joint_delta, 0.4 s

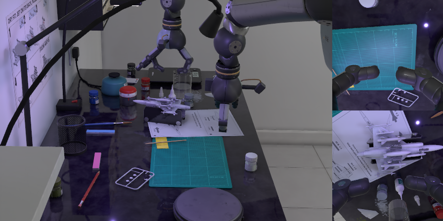R joints 115 22 -116 85 -75 25 167, 596 -141 925, 1 2 -100, 96 -28 0, 41, tips 0 -30 129, 23 103 129, 0 28 130, -23 98 133. L joints 126 44 -123 121 -67 19 65, 457 207 904, -1 -7 -100, 17 98 -7, 19, tips 0 19 129, 23 -102 129, 0 -17 131, -23 -101 131. Torso joints 633. Base. Camera 609 1398 1476, 0 -91 -41, -100 -1 1

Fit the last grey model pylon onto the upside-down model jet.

done
